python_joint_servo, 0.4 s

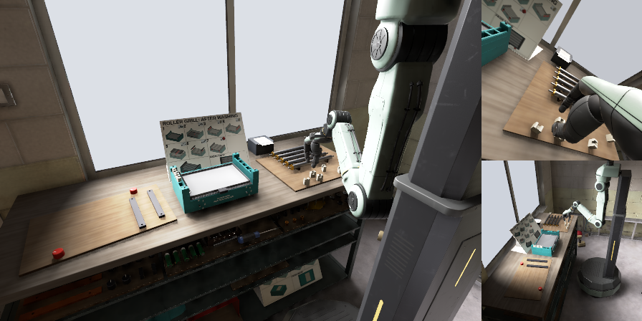R joints 22 -8 129 8 -85 -12, 477 -107 116, 0 0 -100, 99 -14 0, 15, tips 19 32 148, 20 80 150, 8 52 89, -13 48 80. Torso joints 656. Base. Camera -350 574 633, 83 -34 -44, -38 -92 -1
arm.servo_j([0.382, -0.140, 2.250, 0.146, -1.479, -0.206])
arm.gripper.move(0.015)
arm.move_thumb(0.019, 0.032, 0.148)
arm.move_index(0.020, 0.080, 0.150)
arm.move_middle(0.008, 0.052, 0.089)
arm.move_ring(-0.013, 0.048, 0.080)
torso.move(0.656)
base.move(0.000, 0.000, 0.000)

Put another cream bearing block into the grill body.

arm.servo_j([0.487, -0.150, 2.150, 0.111, -1.364, -0.177])
arm.move_thumb(0.020, 0.032, 0.148)
arm.move_ring(-0.013, 0.048, 0.079)
